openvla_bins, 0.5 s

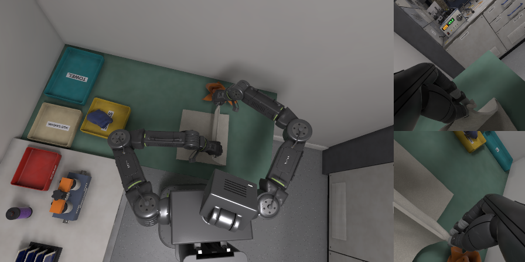R 112 -139 1161, 10 25 96, -98 -15 14, 0, tips 12 31 106, 16 43 106, 4 42 107, -10 38 102, -23 40 92. L 91 115 1090, 12 32 94, -99 -8 15, 0, tips 8 -30 105, 17 -41 105, 1 -43 107, -11 -38 102, -23 -40 92. Base. Camera 1213, 11 -30 -95

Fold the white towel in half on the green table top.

66 135 171 139 163 124 0 128 128 128 128 128 128 128 128 128 128 128 128 128 128 128 76 134 163 123 167 116 0 128 128 128 128 128 128 128 128 128 128 128 128 128 128 128 128 128 128
